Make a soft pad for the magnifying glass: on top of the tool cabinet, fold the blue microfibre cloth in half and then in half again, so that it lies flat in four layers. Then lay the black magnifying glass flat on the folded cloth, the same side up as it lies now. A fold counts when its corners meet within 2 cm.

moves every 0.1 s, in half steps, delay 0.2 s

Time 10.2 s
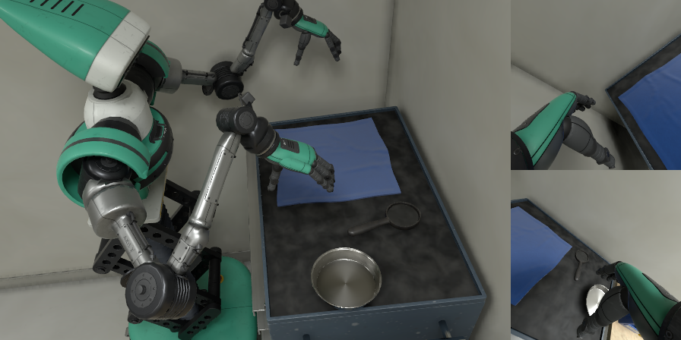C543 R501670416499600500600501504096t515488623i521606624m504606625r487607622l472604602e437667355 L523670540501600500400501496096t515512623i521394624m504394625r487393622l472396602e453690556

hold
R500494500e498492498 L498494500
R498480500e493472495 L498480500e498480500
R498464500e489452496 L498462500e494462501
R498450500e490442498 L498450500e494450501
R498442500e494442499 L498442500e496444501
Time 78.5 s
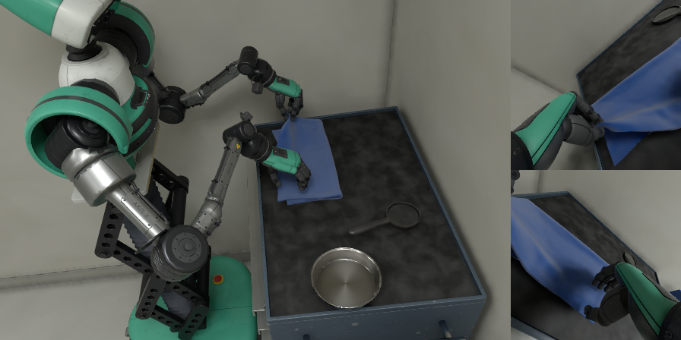C543 R494713462503600500600497507044t515518624i521577625m504577625r487577622l472579609e440674379 L501703520500600500400500496001t515465625i522448626m504449626r488453621l472451610e408698543

R485492539504488473500 L508482501
R484502541504488473500 L510482501
R484508541504490475500 L508484501
R483510539505490477500 L508484501
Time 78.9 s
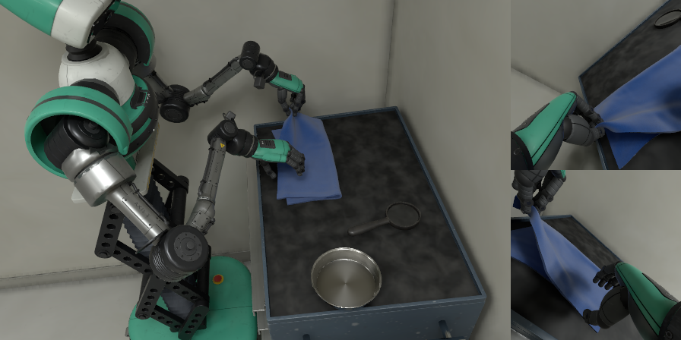C543 R492710470523597503596477514054t515512624i521581625m504581625r487582622l473583609e439676381 L503700521500600500400500496001t515465625i522448626m504449626r488453621l472451610e411697542

R487508532503492481500 L506486501
R493504519502496490500 L504492501
R497502507501498496500
hold
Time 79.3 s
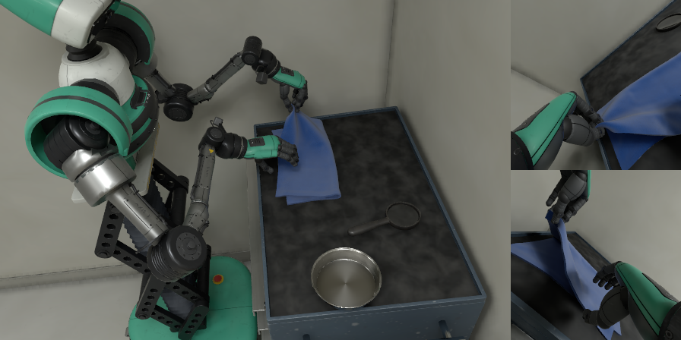C543 R489712478538592508590461519054t515512624i521581625m504581625r487582622l473583609e437680384 L504697521500600500400500496001t515465625i522448626m504449626r488453621l472451610e415696542

hold
hold
hold
hold
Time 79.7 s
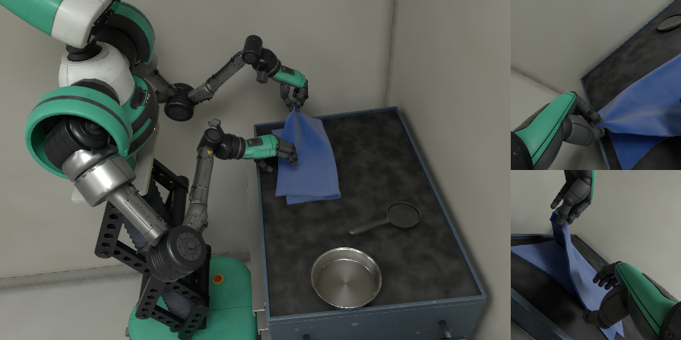C543 R489712479540591509589459520054t515512624i521581625m504581625r487582622l473583609e436680384 L505696521500600500400500496001t515465625i522448626m504449626r488453621l472451610e415696542

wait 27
R499506522501500494500e509506519
R500510542502500490500
R503510548502500488500
R508508541501500490500
R518504528
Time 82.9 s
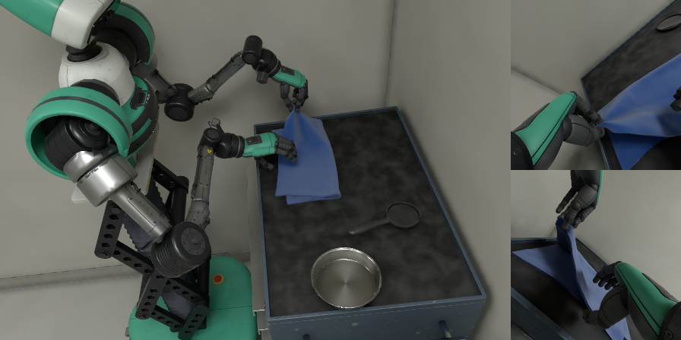C543 R489713484544589510587455519054t515512624i521581625m504581625r487582622l473583609e438682388 L505697521500600500400500496001t515465625i522448626m504449626r488453621l472451610e415697542

R528500512502500498500
R533496501502504500500
R532494495502508502500
R523496480501512504500e508492501
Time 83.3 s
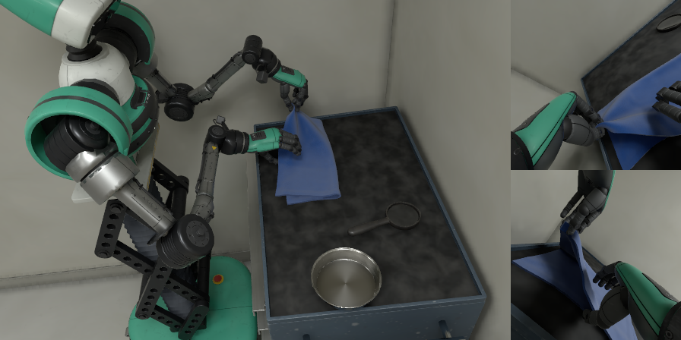C543 R494714489547587510585452519054t515512624i521581625m504581625r487582622l473583609e439684394 L505696521500600500400500496001t515465625i522448626m504449626r488453621l472451610e415696542

R517498465499514506500
R507500454497516508500
R503502449498518510500
R500500447499518510500
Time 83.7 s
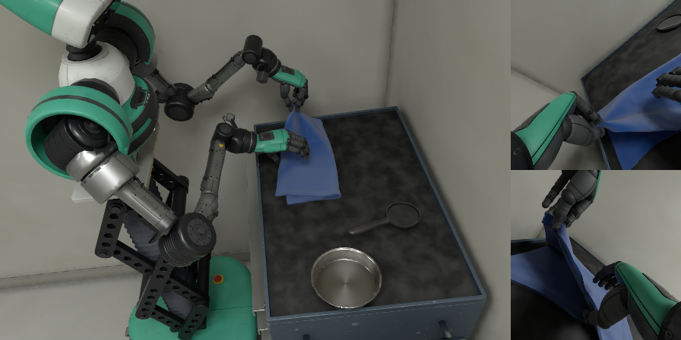C543 R499713484545589506588455511054t515512624i521581625m504581625r487582622l473583609e440682394 L505696521500600500400500496001t515465625i522448626m504449626r488453621l472451610e415696542

R501500449499518508500
R499502452499520508500
R497502454499520510500e496496484
R498502458501518508500
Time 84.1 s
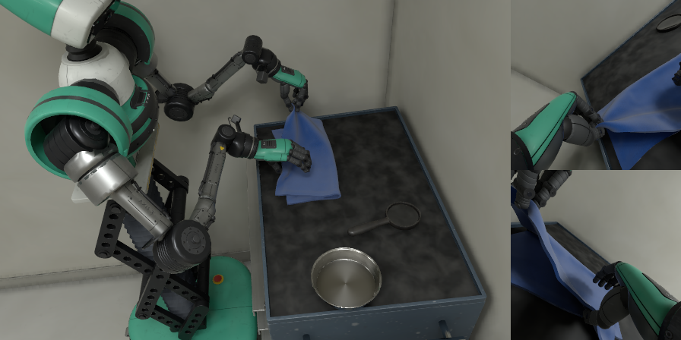C543 R499714473539592500592461499054t515512624i521581625m504581625r487582622l473583609e438682390 L505696521500600500400500496001t515465625i522448626m504449626r488453621l472451610e415696542

R499500464501514504500
R497500478500508502500
hold
R500500500
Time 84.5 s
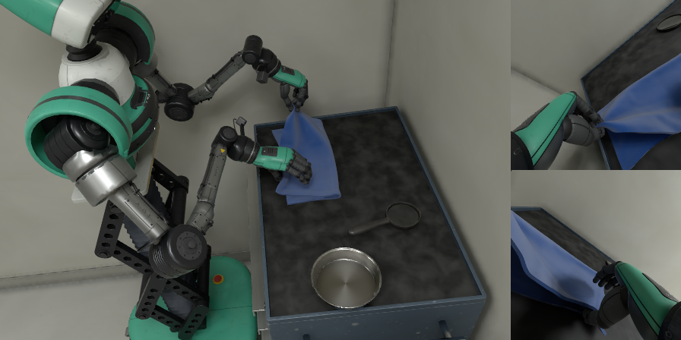C543 R498714465534594496593465488054t515512624i521581625m504581625r487582622l473583609e436682387 L505696521500600500400500496001t515465625i522448626m504449626r488453621l472451610e415696542

hold
hold
hold
hold
hold
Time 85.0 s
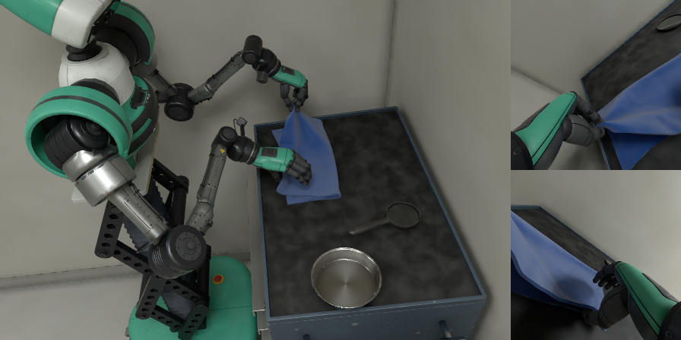C543 R498714464534594496593466488054t515512624i521581625m504581625r487582622l473583609e436682386 L505696521500600500400500496001t515465625i522448626m504449626r488453621l472451610e415696542

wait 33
R502498500501500504500t500506500i500495500m500495500r500495500l500495500
R504496499501500506500
R506496499501500508500t500506500i500495500m500495500r500495500l500495500
R506496497501500508500t500504500i500495500m500495500r500495500l500495500
R504496497501500508500t500504500i500495500m500495500r500494500l500495500
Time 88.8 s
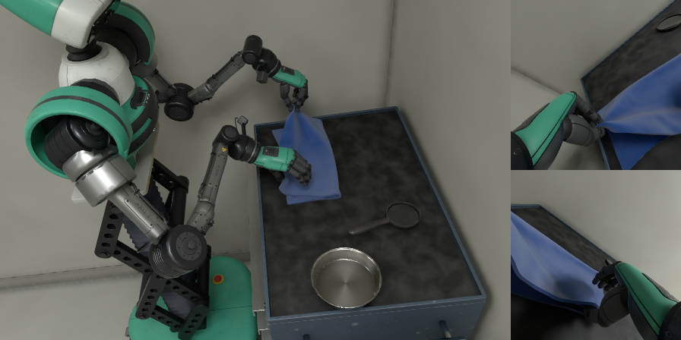C543 R498714464531595496594468488045t515517624i521577625m504577625r487578622l472579609e436682386 L505696521500600500400500496001t515465625i522448626m504449626r488453621l472451610e415696542

R504496497501500506500t500503500i500495500m500495500r500494500l500495500
R506494499501500506500t500504500i500495500m500495500r500494500l500495500
R504496499501500506500t500504500i500495500m500495500r500494500l500495500
R500498500501500508500t500504500i500495500m500495500r500494500l500495500
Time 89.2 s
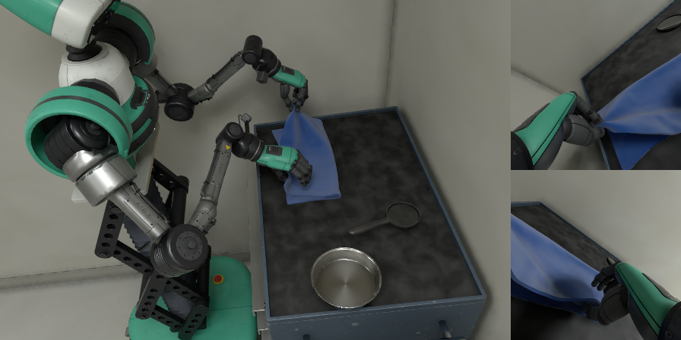C543 R499713464526596497596473488034t515521624i521571625m504571625r487571622l472573609e437681386 L505696521500600500400500496001t515465625i522448626m504449626r488453621l472451610e415696542

R498500500499500508500t500504500i500495500m500495500r500494500l500495500
R496500501499500506500t500504500i500495500m500495500r500494500l500495500
R494502501501500506500t500504500i500495500m500495500r500494500l500495500
R494502501503500508500t500505500i500495500m500495500r500494500l500495500
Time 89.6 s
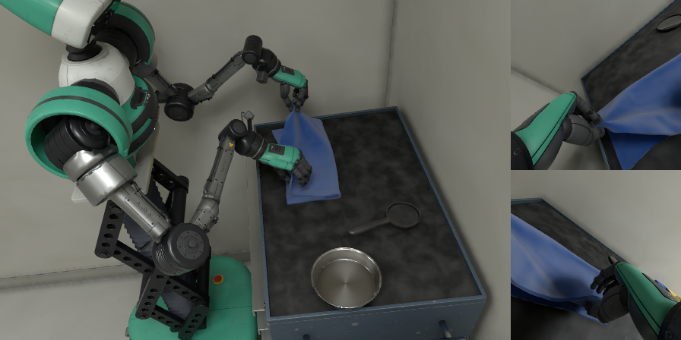C543 R499713464521598497597479488023t515526624i521564625m504564625r487563622l472566609e438681387 L505696521500600500400500496001t515465625i522448626m504449626r488453621l472451610e415696542

R494502501501500508500t500505500i500495500m500495500r500494500l500495500
R494500501501500506500t499505500i500495500m500495500r500494499l500495500
R496500501501500506500t499505500i500495500m500494500r500494499l500495500
R496500501501500508500t500505500i500494500m500494500r500494500l500495500
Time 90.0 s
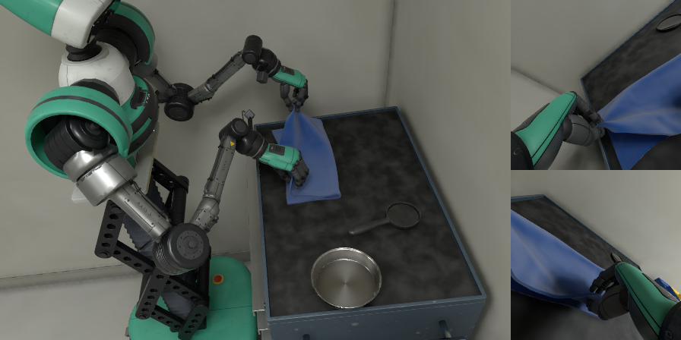C543 R498714464516599498598484487011t516532624i521558626m504558626r487555622l472560609e438681387 L505696521500600500400500496001t515465625i522448626m504449626r488453621l472451610e415696542

R496502501501500508500t500505500i500494500m500494500r500495500l501495500
R498500500501500508500t500505500i500494499m500494500r500496500l501494500
R500500500501500506500t500507499i500494498m500495499l500495500
R502498500501500504500t500507499
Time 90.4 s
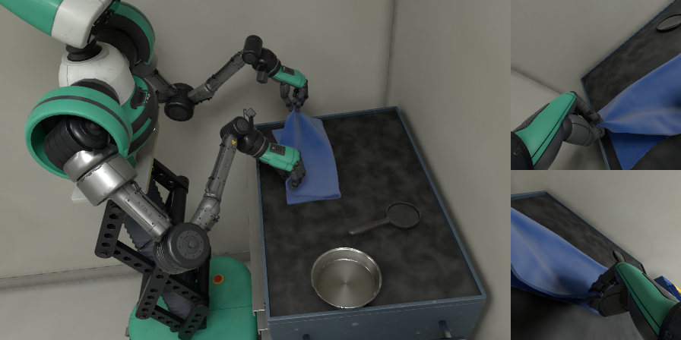C543 R497714464511599499599489487001t515536625i521552626m504551626r487548622l472553609e438681388 L505696521500600500400500496001t515465625i522448626m504449626r488453621l472451610e415696542

Rt501510497i499494498
R500500500t501515495i499492497m500495497
Rt502520493i498489496m500493496
hold
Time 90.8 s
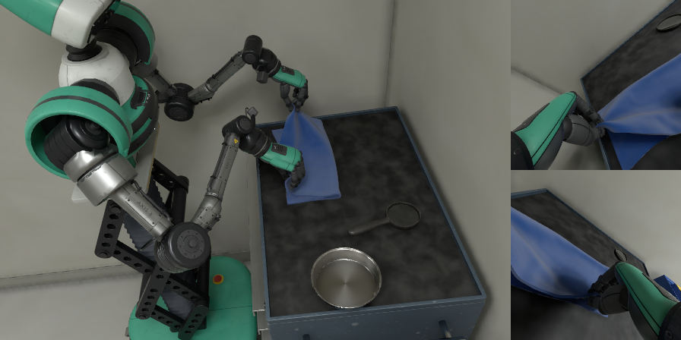C543 R497714464508600499599492487000t515536626i522551626m504550627r487547622l472549609e439681388 L505696521500600500400500496001t515465625i522448626m504449626r488453621l472451610e415696542

Rm501494497
hold
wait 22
R514478496501496504500 L502498498
R529454494501490508500e525474494 L506498497
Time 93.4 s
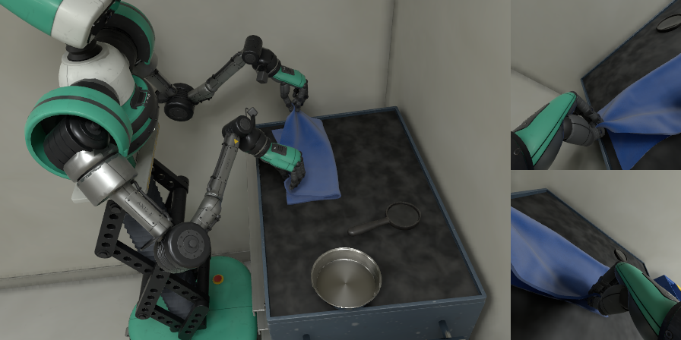C543 R497714464508600499599492487000t514536625i521550625m503549626r487547622l472549609e438681388 L505696521500600500400500496001t515465625i522448626m504449626r488453621l472451610e415696542

R543438490502484512500 L512498498
R551436488500482512500 L516498498
R557438488501484508500 L526496498e524488511
R561444489501488504500 L534492499e534482523
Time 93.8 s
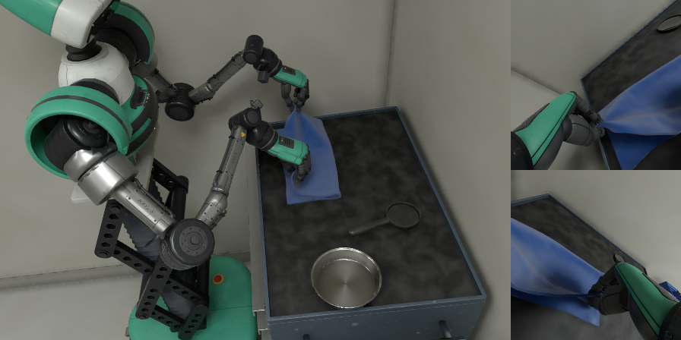C543 R502706463504600500600496494000t514536625i520550625m503549626r487547622l472549609e443677387 L506696521500600500400500496001t515465625i522448626m504449626r488453621l472451610e416696542

R565456488500492500500 L538492500e535482517
R565466490500494500500 L538496500
R561476491 L536498501
R552482494 L530500498
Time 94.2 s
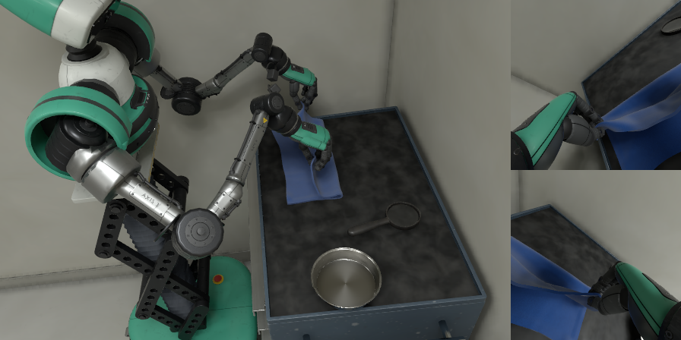C543 R515695461500600500600500503000t515536625i520550625m503549626r487547622l472549609e449671388 L512695520499600501400499496001t515465625i522448626m504449626r488453621l472451610e422693545

R528490496 L516498498
L504498499
R500498500
hold
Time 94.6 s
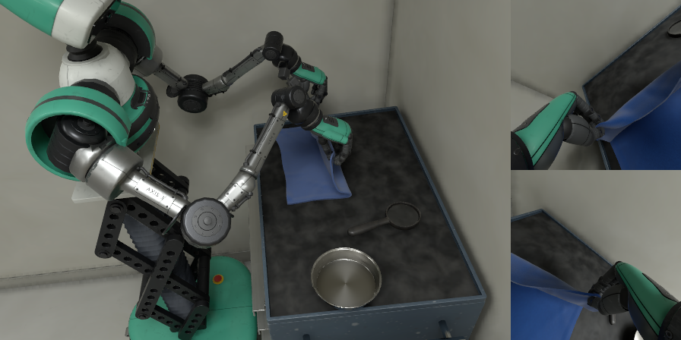C543 R525692459499600499600501505000t515536625i520550625m503549626r487547622l472549609e453667391 L519695520499600500400499496001t515465625i522448626m504449626r488453621l472451610e427691544

hold
hold
hold
hold
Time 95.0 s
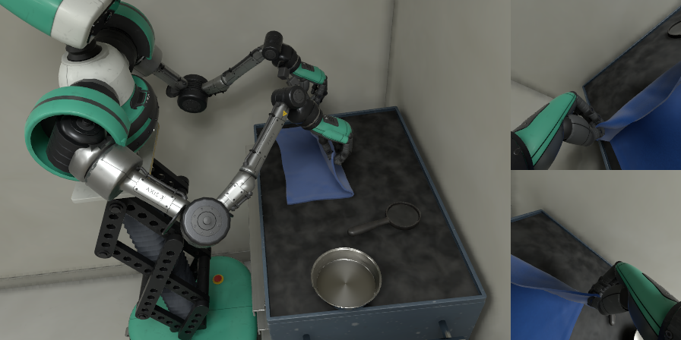C543 R525691459500600500600500504000t515536625i520550625m503549626r487547622l472549609e453667391 L519695520500600500400500496001t515465625i522448626m504449626r488453621l472451610e427691544

hold
hold
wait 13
R477500497 L484504498
R457504494 L467508499
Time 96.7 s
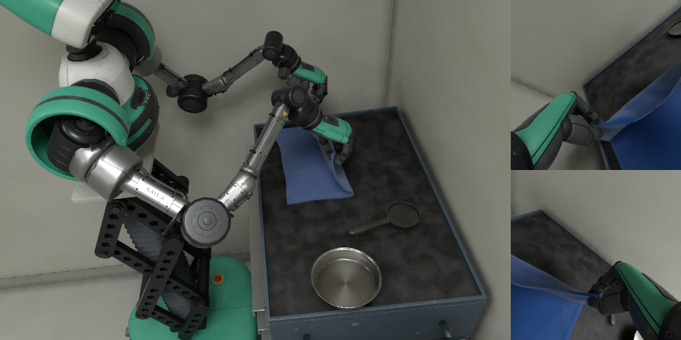C543 R525691459500600500600500504000t515536625i520550625m503549626r487547622l472549609e453667391 L519695520500600500400500496001t515465625i522448626m504449626r488453621l472451610e427691544

R442512492 L455516499
R438522493 L451522497
R441534495500500500500e469514470 L455532497
R449544497 L461538498
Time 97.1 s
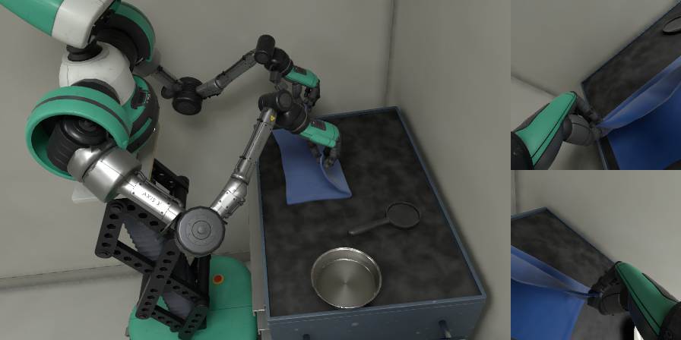C543 R516693458500600500600500504000t515536625i520550625m503549626r487547622l472549609e450669388 L512697520500600500400500496001t515465625i522448626m504449626r488453621l472451610e422693545

R459552498 L467542499
R467554499 L476544500
R476548500 L482538501
R482542499 L486532500
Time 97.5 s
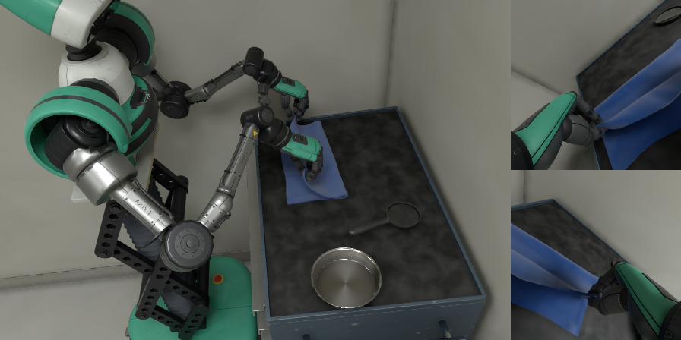C543 R506703457500600500600500504000t515536625i520550625m503549626r487547622l472549609e443673382 L504706519500600500400500496001t515465625i522448626m504449626r488453621l472451610e411696546

R486538498 L490524499
R490530499 L492520499
R494516499 L496512501
R498506500
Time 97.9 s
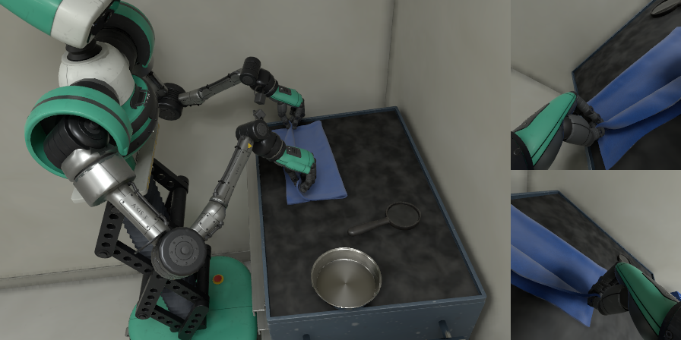C543 R502712457500600500600500504000t515536625i520550625m503549626r487547622l472549609e439676381 L501712519500600500400500496001t515465625i522448626m504449626r488453621l472451610e405698547

hold
hold
hold
hold
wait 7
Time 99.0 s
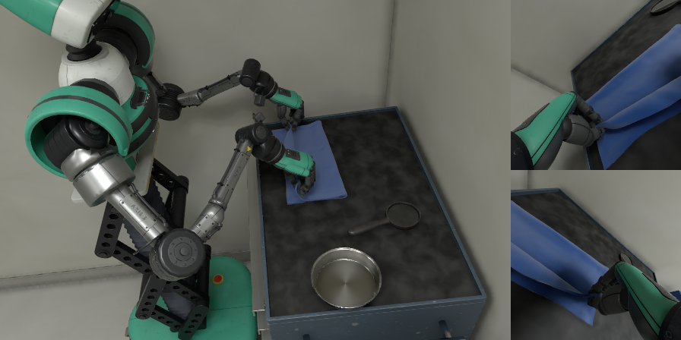C543 R502713457500600500600500504000t515536625i520550625m503549626r487547622l472549609e438677381 L501713519500600500400500496001t515465625i522448626m504449626r488453621l472451610e404698547

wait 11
R494504499 L494504499
R488510500 L490508499
R488512500 L488508500
R490510499 L490506499
L494506501
hold
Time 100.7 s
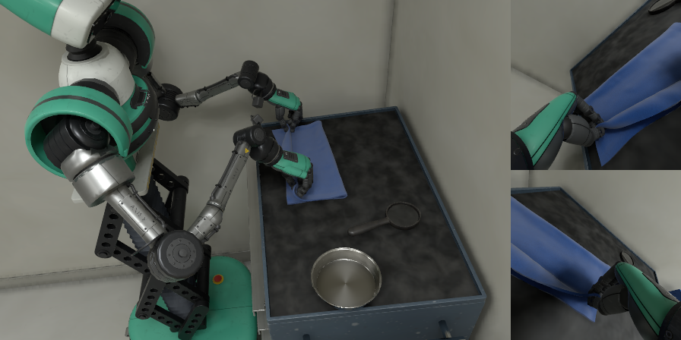C543 R500715457500600500600500504000t515536625i520550625m503549626r487547622l472549609e437677380 L499714519500600500400500496001t515465625i522448626m504449626r488453621l472451610e402698547

R500500500
hold
hold
hold
hold
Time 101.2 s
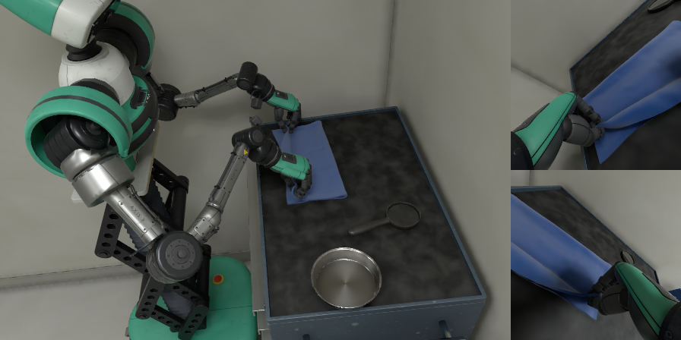C543 R499715457500600500600500504000t515536625i520550625m503549626r487547622l472549609e436677380 L499715519500600500400500496001t515465625i522448626m504449626r488453621l472451610e401698547

R498500500t502518494i500492497m501496498r500502500l500501500 L498498500t501482494i499510496m500505497r499498501l500499500
R494500499t501505497i501504500m500507500r499512502l498508501 L494500499t500494497i500498500m499494499r499488502l498490501
R492500499t500488499i500519501m500518501r499522502l498520502 L492500499t500511499i500483501m500483500r499478502l498477501
R492498499t500480499i500525501m500529501r500528501l500526500 L492500499t500518499i500474500m500472501r500475501l500476500
R492500499t500480500i500524499m501521500r501518499 L492500501t500520500i499476498m500480500r501485499
R494500499t500489500i500513499m501511499r501510498 L494500501t500511500i499487498r501492498l501491499
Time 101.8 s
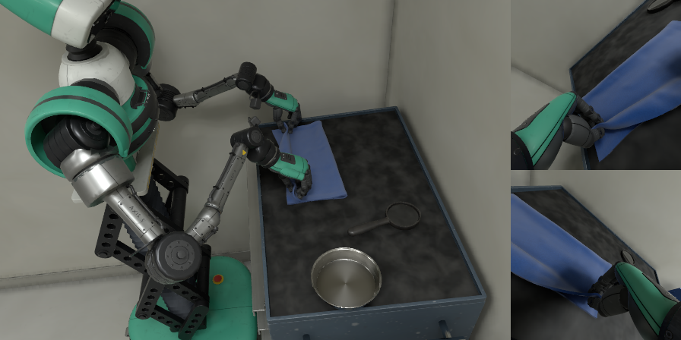C543 R498715457500600500600500504006t515535624i521555627m504557626r486559623l470558611e436678379 L498715519500600500400500496008t515466624i522445627m504442626r487441623l470440611e400698547

R494500501i500505499m500502499l501506499 L494498499t500503500r500494499l501494499
R494498501 L492498499l501496499
R492498501 L492500499
R492498499 L494500499i500501500
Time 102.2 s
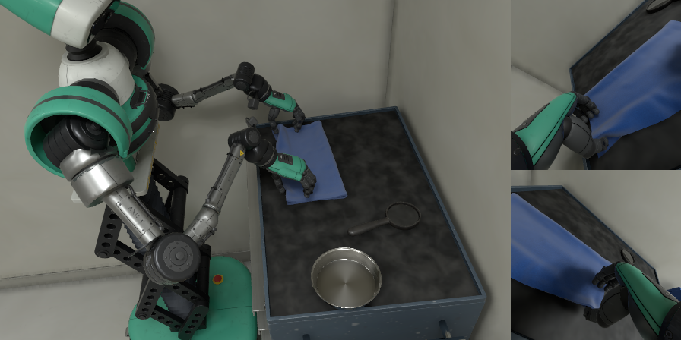C543 R497715457500600500600500504047t515516624i521578626m504578626r487578622l472578610e435678379 L496715519500600500400500496047t515485624i521422625m504422626r488424622l471422610e399698548

R492500499 L494498499
R494498499 L492498499
R494496501 L492496501
R492494501 L492494501
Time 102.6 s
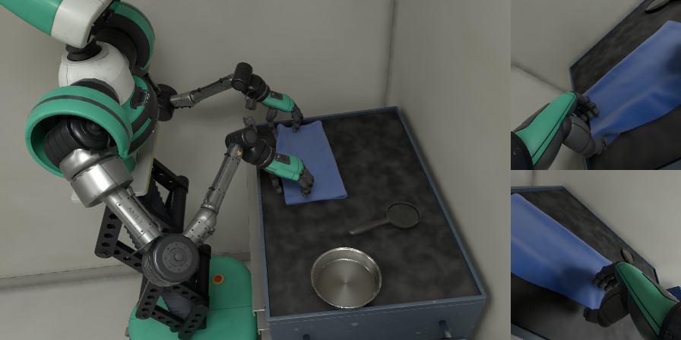C543 R495715457500600500600500504047t515515625i521578626m504577626r487578622l472581609e434678378 L495715519500600500400500496047t515484624i521422625m504422626r487421622l472420609e398699548

R492490499 L494490499
R494484499 L494484499
R494474499e510490497 L494474499
R494466501 L494464499
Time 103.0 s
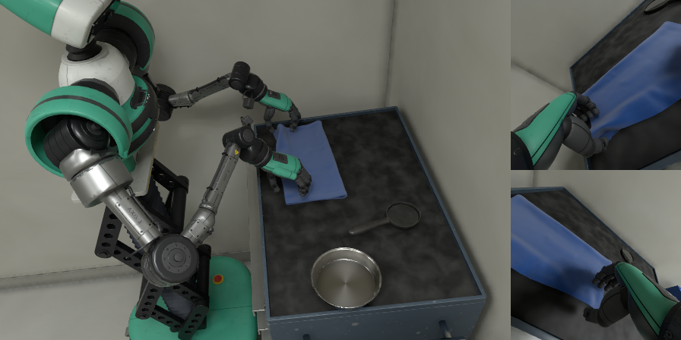C543 R494714457500600500600500504047t515515625i521578626m504577626r487578622l472581609e434678378 L493714519500600500400500496047t515484624i521423625m504422626r487421622l472420609e397699548

R496456501 L496456501
R498454500 L498454500
R498468500 L500468500
hold
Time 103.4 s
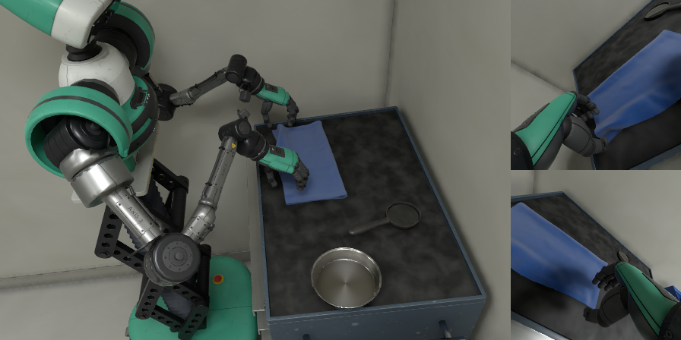C543 R493707457500600500600500504047t515515625i521578626m504577626r487578622l472581609e436676378 L492707519500600500400500496046t515484624i521423625m504422626r487421622l472420609e399698548

hold
hold
R500500502500490500500t500498500i500502500m500503500r500503500l501502500 L523500491500504500500t500503500i500497500m500497499r500498500l500497500
R500498502500480500500 L550498481500510500500
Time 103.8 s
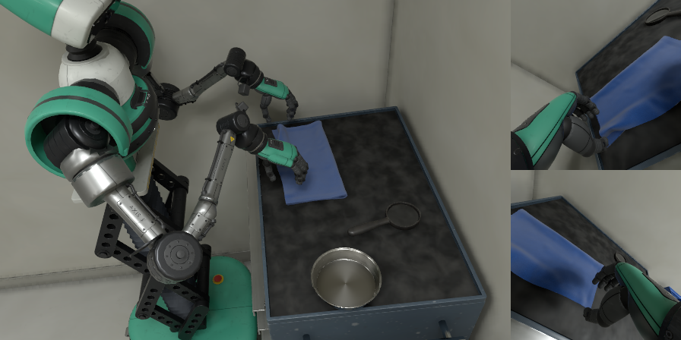C543 R492703457500600500600500504047t515515625i521578626m504577626r487578622l472581609e437675378 L492703519500600500400500496046t515484624i521423625m504422626r487421622l472420609e401698548

R502496502500472500500i500502500r500502500 L569498472500514500500l500498500
R503496504500466500500 L578498466500516500500
R503498504500464500500 L584498463500518500500
R501496504500466500500 L582498464500518498500
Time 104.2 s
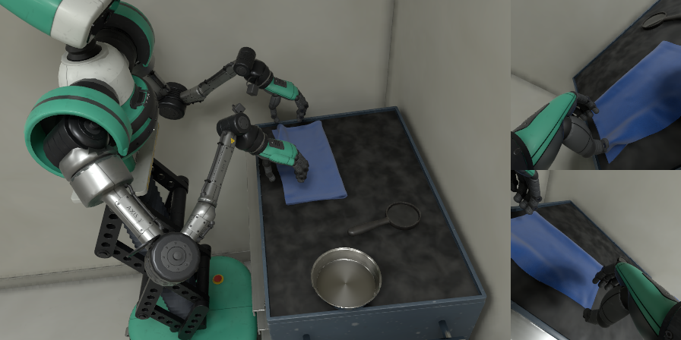C543 R492703457500600500599500517051t515514625i521580625m504580626r487581622l473583609e437674376 L500703515499600500400499502052t515487624i521420625m504420625r487420622l472417609e410697546

R499498506502466500500 L568498470498522498500
R500498512502466500500 L551500472498526498500
R500500516500466500500 L531502477500530498500
R499502518500466500500 L513504482500532498500
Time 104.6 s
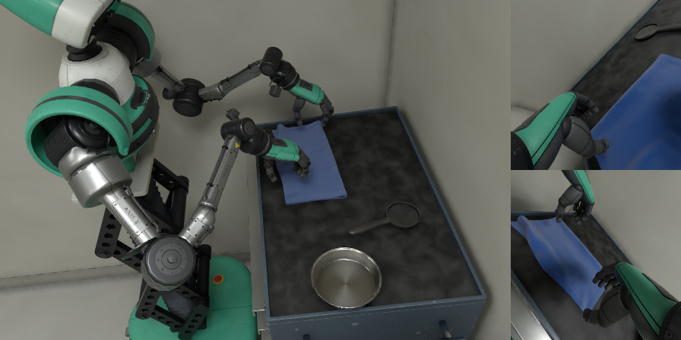C543 R493703458500600500591500542051t515514625i521580625m504580626r487581622l473583609e436671372 L517703508499600501401499516052t515487624i521420625m504419625r487420622l472417609e425692542

R499502520500468500500 L506504485498534498500
R501502520500468500500 L504502485498536500500
R501502520500468500500e514488502 L504502483500536500500
R501502520502468500500 L506504483500536500500
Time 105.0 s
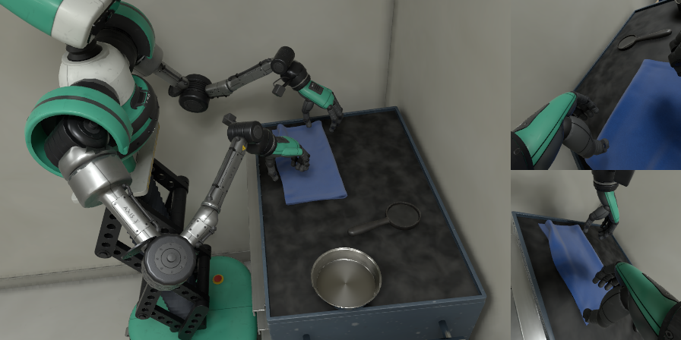C543 R492703462500600499578500562052t515514625i521580625m504580626r487581622l473583609e437669371 L521703504500600501408500539052t515487624i521420625m504419625r487420622l472417609e429690543

R501502520502468502500 L506504483498536500500
R501502520500468502500 L506502483498534500500
R501502520500468500500 L506502485498534500500
R499502520500466500500 L504502485498536500500
